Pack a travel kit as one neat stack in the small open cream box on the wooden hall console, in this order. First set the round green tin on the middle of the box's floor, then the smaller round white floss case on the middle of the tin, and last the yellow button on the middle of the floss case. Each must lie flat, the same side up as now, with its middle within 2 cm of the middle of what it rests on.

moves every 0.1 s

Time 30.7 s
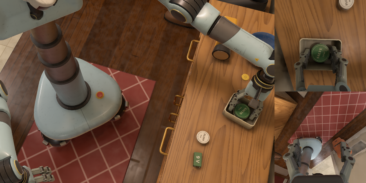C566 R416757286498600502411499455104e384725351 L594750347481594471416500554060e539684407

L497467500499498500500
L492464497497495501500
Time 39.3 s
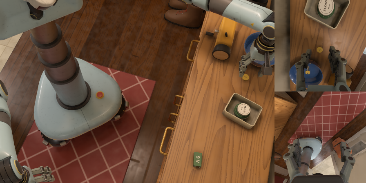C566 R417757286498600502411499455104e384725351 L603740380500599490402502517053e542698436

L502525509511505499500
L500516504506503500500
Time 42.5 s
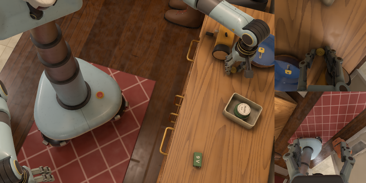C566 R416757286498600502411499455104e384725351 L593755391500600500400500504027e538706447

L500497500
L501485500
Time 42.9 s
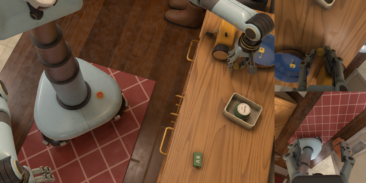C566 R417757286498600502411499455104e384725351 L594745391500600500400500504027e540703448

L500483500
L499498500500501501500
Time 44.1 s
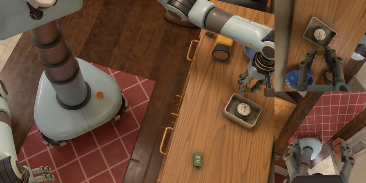C566 R417757286498600502411499455104e384725352 L594732356497599489400497504027e539695417

L501518462495500500500
L500524477496500499500
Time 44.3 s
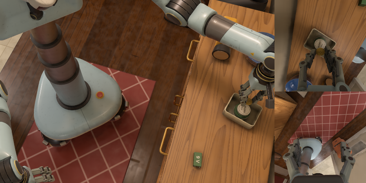C566 R417757285498600502411499455104e384725352 L594735349496599486400497504027e537691409

L500520491
hold
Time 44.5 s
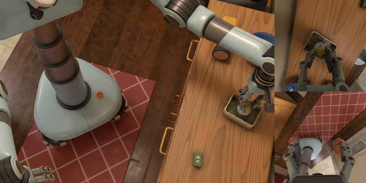C566 R417757286498600502411499455104e384725351 L594737348497599485400498504027e536691408

L500507500
hold
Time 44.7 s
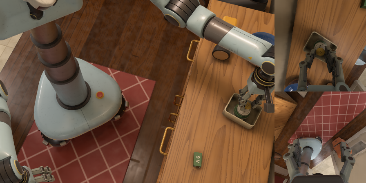C566 R417757286498600502411499455104e384725351 L594737347497599485400498504027e536691408

L500507501
L500512501
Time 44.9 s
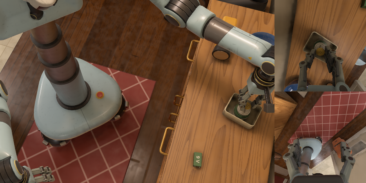C566 R417757286498600502411499455104e384725351 L594738348497599484400498504027e536691408

L500517501
L499519500
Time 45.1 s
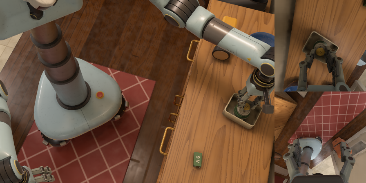C566 R417757286498600502411499455104e384725351 L594741348497599484400498504027e536692408

L499516500
L500514501
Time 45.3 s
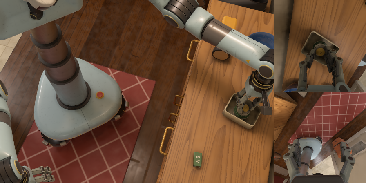C566 R417757286498600502411499455104e384725351 L594743348497599485400498504027e536692408

L500512501
hold
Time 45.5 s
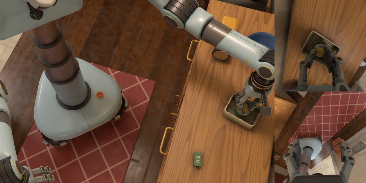C566 R417757286498600502411499455104e384725351 L594744348497599484400498504027e536693408

hold
hold
L500506500500500499510
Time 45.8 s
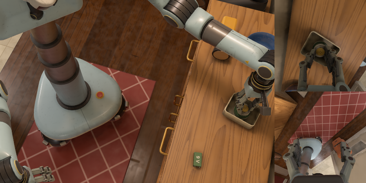C566 R417757286498600502411499455104e384725351 L594744348497599484400498504027e535693408

hold
hold
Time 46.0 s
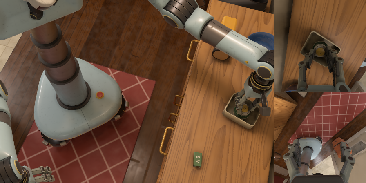C566 R417757286498600502411499455104e384725351 L594744348498599484400499504037e535693409

hold
L500503501
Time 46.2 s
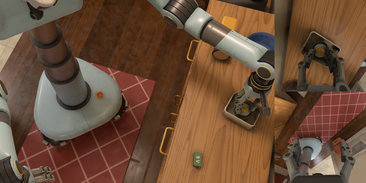C566 R417757286498600502411499455104e384725351 L594744348498599484400499504037e535693409

L499490501499500499500
L498478502498500498500
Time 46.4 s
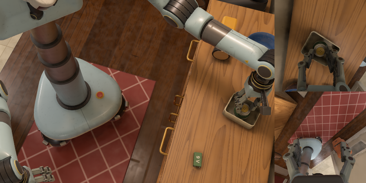C566 R417757285498600502411499455104e384725351 L594742348499599484400499504037e535694409

L494475506495499495500
L487479511493499492500
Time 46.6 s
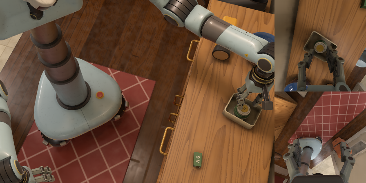C566 R417757285498600502411499455104e384725351 L593735349502598481400503503037e536696413

L481484516492500490500
L476487519491501489500
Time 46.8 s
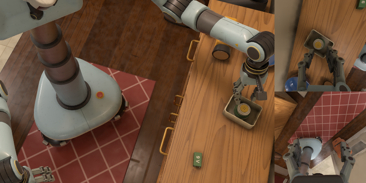C566 R417757286498600502411499455104e384725351 L590730352510596476401511503037e536703423

L471488523490501488500
L468488526489500487500
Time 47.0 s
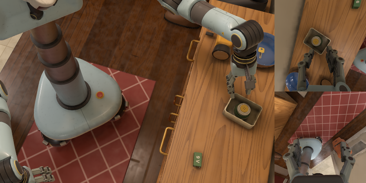C566 R417757285498600502411500455104e384725351 L584726356519593469402521502037e536707436

L466489528488500487500
L465491527488500487500
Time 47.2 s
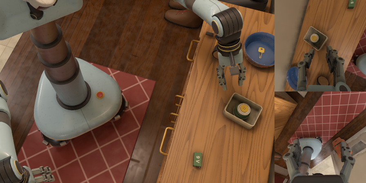C566 R417757286498600502411500455104e384725351 L578722362529588461405531499037e537707452

L467493524490501489500
L473496519492501491500
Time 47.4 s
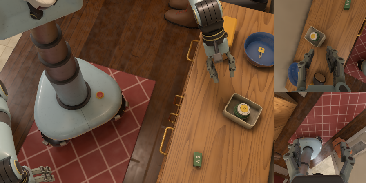C566 R417757286498600502411500455104e384725351 L571720367537581455408540497037e539701467

L484500510
L493504503498501499500
